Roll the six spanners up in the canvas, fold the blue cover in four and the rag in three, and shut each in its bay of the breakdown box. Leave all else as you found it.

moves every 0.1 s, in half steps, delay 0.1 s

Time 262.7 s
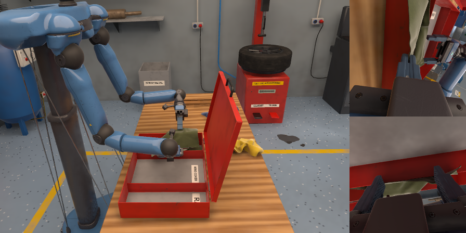C528 R486697526498568574400501496094e412655510 L499688570496556417499417444002e421653624

hold
hold
hold
R502502499498500501500
R500506497496500501500
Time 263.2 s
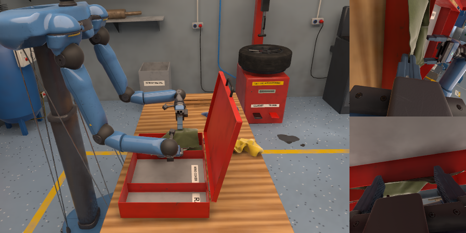C528 R486697526498568574400501496094e412655510 L499688570496556417499417444002e421653624

R500508497492500499500
R500510497490500500500
R500510497489500499500
R500508497487500500500
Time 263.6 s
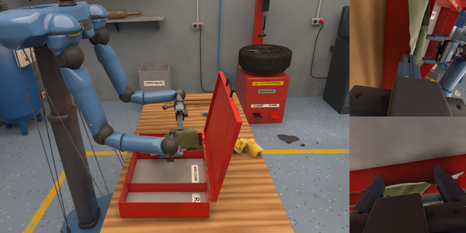C528 R486699525497572569400501496094e412655510 L499688570496556417499417444002e421653624

R500506500487500500500
R500502503484502499500
R498500507482502499500
R500498510482504499500
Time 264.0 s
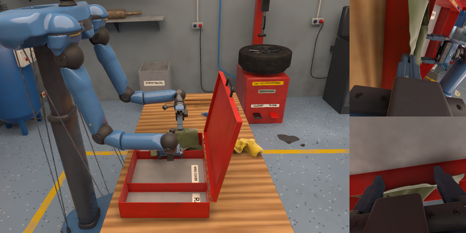C528 R486700526499581559400501496094e410655512 L499688570496556417499417444002e421653624

R500500513482504499500
R500500513482504499500
R501496507480504500500
R500494503480504500500
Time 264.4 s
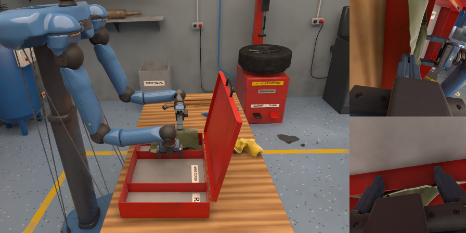C528 R486700528501589546400501500094e408656515 L499688570496556417499417444002e421653624

R501488502480504500500
R501482502480504500500
R500480503481502502500
R498480501483502501500
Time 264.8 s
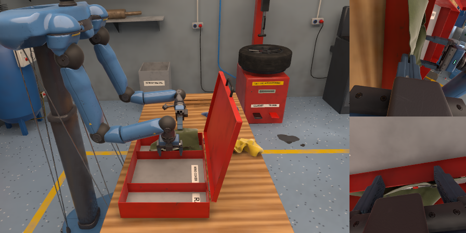C528 R486697528501594534400501502094e407656516 L499688570496556417499417444002e421653624

R500486503486500501500
R501494504490500500500
R500496510493500501500
R498496514493500501500
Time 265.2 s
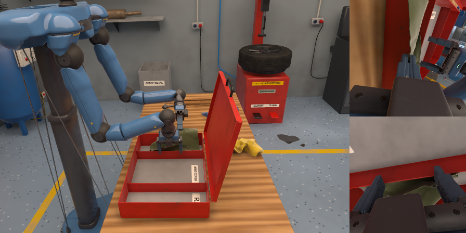C528 R486695529501597524400501503094e408656517 L499688570496556417499417444002e421653624

R499498516493500501500
R499500518496500501500
R499498518
R501498517
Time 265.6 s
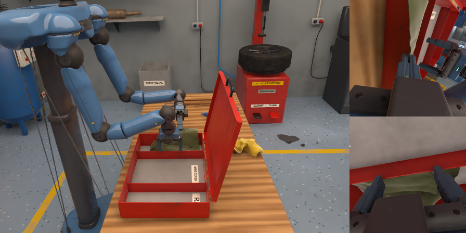C528 R486694533501598520400500503094e408656518 L499688570496556417499417444002e421653624

R501498517
R501500517
R499500516
R498500514
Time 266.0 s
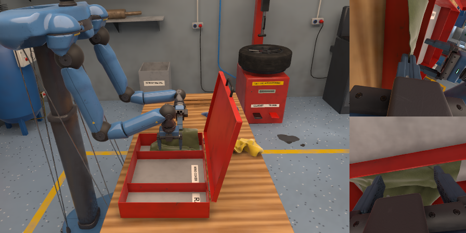C528 R486694537501598520400500502094e408656519 L499688570496556417499417444002e421653624

R499500511
R499500508
R501500504
hold
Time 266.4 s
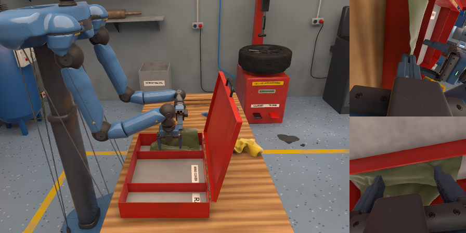C528 R486694539501598520400500502094e408656520 L499688570496556417499417444002e421653624

hold
hold
R507498512502500499500
R516498523504500499500
R522500531507500499500
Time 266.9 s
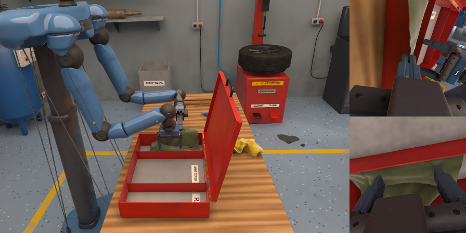C528 R487694541501598521400501502094e410656520 L499688570497556417499417444002e421653624

R524502537508500501500
R525504542508500501500
R525502542507500499500
R521502537506500498500
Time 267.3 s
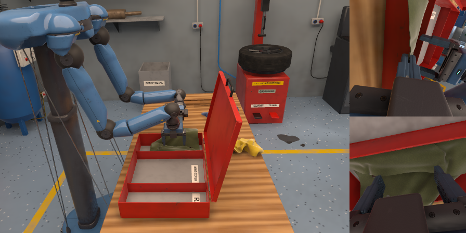C528 R492695548501596526400500502094e414654521 L499688570497556417499417444002e421653624

R519502531504500499500
R516502523503500500500
R512500516
R505500509502500499500
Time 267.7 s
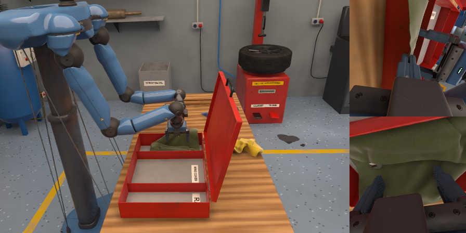C528 R496695555501596530400500502094e418653523 L499688570497556417499417444002e421653624

hold
hold
R495508504
R491518507
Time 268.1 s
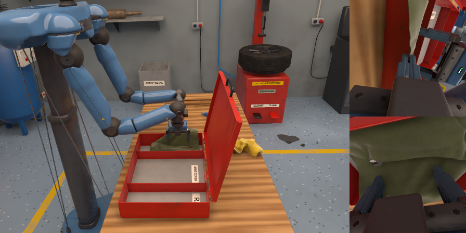C528 R497696556501595530400501502094e419653523 L499688570496556417499417444002e421653624

R491524507497500500500
R489526506
R492526503497500500500
R496524501496500501500
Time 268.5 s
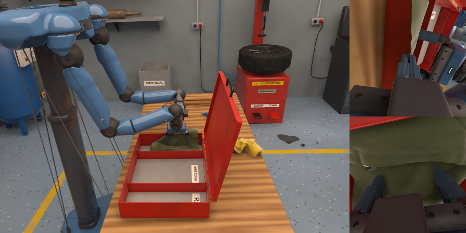C528 R495701557501596529400501502094e416654524 L499688570496556417499417444002e421653624

R497522500
R497520500
R499516498
R499510496
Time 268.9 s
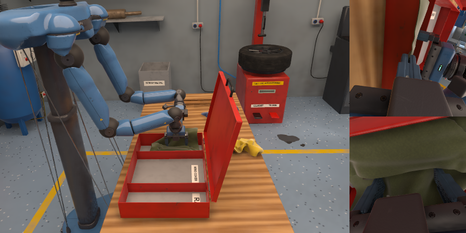C528 R494706557501596527400500502094e416654524 L499688570496556417499417444002e421653624

hold
R499504498
hold
hold
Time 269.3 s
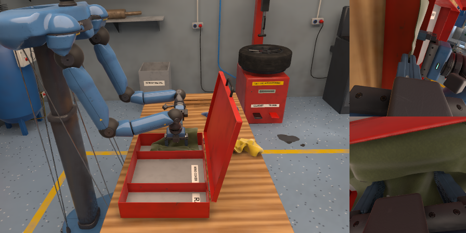C528 R494707557501596528400501502094e415654523 L499688570496556417499417444002e421653624

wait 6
L500500503
R500500503497500500500 L499500506
R498500501497502500500 L501500507
L502500509
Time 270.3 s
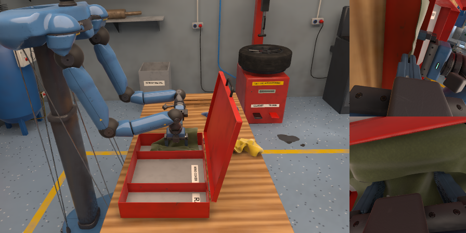C528 R494707557501596527400501502094e415654524 L499688570496556417499417444002e421653624

L503500510
R502502499 L503500510
R502502499498502501500 L501498512
L503498513500500500500
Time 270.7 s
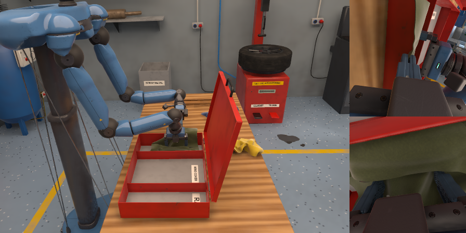C528 R494707556502596526400501504094e415654524 L499688572496555417499417445002e421653625

R499500498 L504498512
R499500498497502500500 L504498512
hold
L502500506
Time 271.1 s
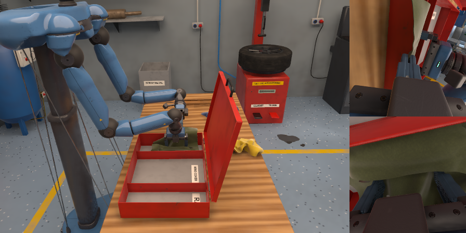C528 R494707556502597525400501505094e415654524 L500688573496555417499417445002e422653625

L501500504
R500500500
hold
hold
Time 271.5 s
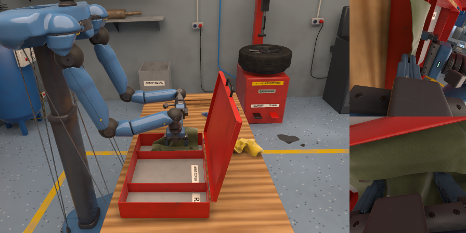C528 R494707556502597525400501505094e415654524 L500688574496555417499417445002e422653625

hold
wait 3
R500496503 L500500500
R500492503 L498500497
R501488504498500501500 L498500494
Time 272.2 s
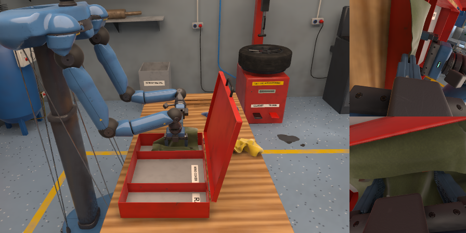C528 R494706556502597525400501505094e415654524 L500688574496555417499417445002e422653625

R501484504 L498500494
R501480502497498500500 L498500494
R500474500 L498500494
R499466498500498500500
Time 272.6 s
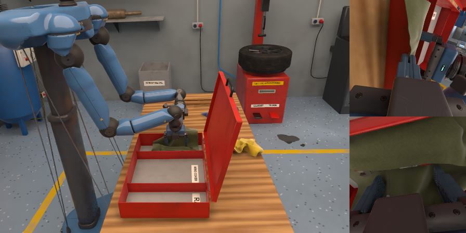C528 R494703557501597524400500504094e416654524 L500688572496556417499417444002e422653625

R499462496
R497464492500498500500
R494468489
R487474477
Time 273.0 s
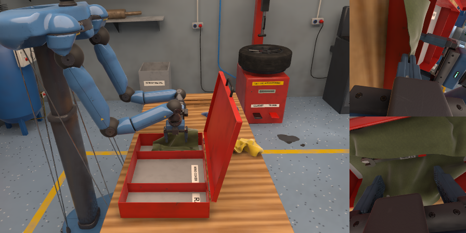C528 R493694556501597524400501503094e416654524 L500688572496556417499417444002e422653625

R482480464
R478484456
R477488454
R481490459
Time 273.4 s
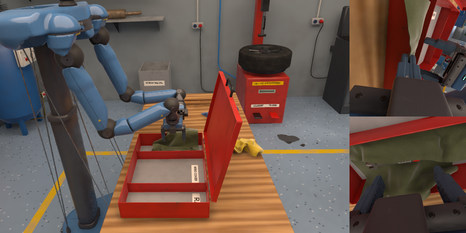C528 R490690549501597524400501503094e413655522 L500688572496555417499417445002e422653625

R485494468
R494496482
hold
hold
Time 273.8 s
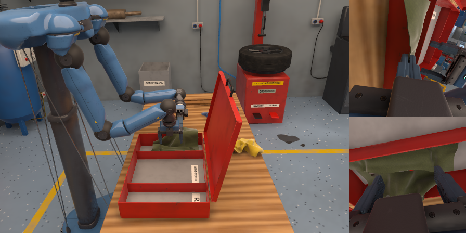C528 R487689542501597524400501503094e410655520 L499688572496556417499417444002e422653625

hold
R511506504493500501492
R523514507487500500500
R529520508486500501500
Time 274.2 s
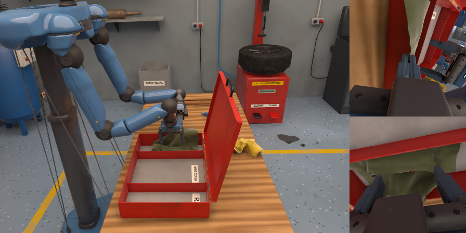C528 R490690542501598519400501503090e413655521 L499688572496556417499417444002e422653625

R532524508486500501492
R526524508484500499492
R516524505487500500492
R507520502492498499492
